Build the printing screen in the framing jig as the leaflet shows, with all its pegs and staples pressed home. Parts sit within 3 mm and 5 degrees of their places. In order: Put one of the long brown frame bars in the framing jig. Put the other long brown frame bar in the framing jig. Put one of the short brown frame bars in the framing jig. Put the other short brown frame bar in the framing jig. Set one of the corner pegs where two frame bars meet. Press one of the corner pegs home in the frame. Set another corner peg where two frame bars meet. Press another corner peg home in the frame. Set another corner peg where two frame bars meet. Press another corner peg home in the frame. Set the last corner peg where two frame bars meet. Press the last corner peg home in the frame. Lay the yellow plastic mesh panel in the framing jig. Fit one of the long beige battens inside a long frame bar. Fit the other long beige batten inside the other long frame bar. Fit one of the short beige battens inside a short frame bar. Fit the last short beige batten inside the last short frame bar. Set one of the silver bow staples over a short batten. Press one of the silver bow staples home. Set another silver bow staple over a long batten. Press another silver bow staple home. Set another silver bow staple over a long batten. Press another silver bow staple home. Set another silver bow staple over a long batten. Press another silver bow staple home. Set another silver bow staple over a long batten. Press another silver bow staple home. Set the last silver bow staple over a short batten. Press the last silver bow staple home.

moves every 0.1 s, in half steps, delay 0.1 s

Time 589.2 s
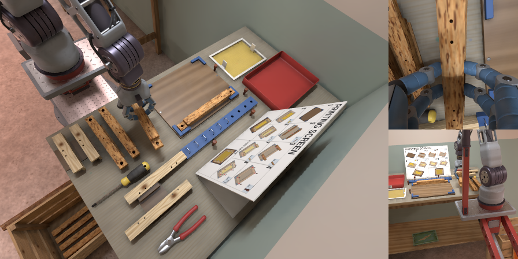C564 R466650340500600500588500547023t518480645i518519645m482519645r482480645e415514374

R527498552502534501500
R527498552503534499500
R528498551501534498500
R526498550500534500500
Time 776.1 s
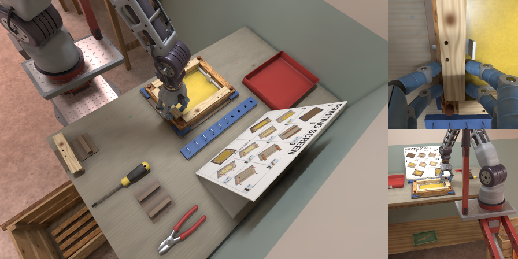C564 R494659346500600501576500565035t518475646i518526646m482525646r482478645e437526371

Rm500501500
Rr500495501
Rr500495501
hold
Rt500499500r500499500
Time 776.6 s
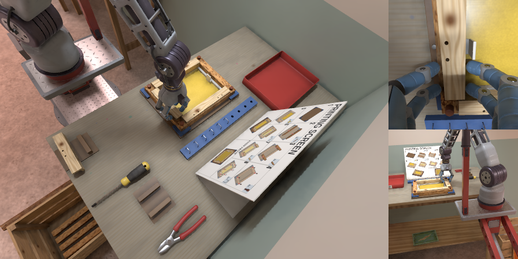C564 R494659346500600501576499565037t518474646i518526646m482526646r482472646e437526371

Ri500501500r500501500
Rm500501500
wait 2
R500484500
R498468499
R491456495
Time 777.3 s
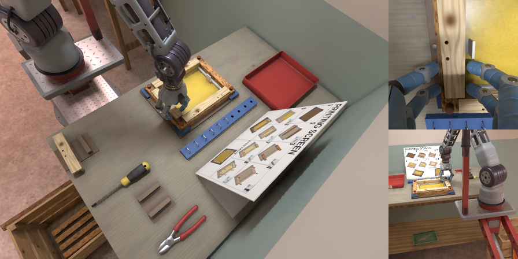C564 R494656346500600501576499565038t518473646i518527646m482527646r482473646e435524372

R483456489
R487470491
R495488497
hold
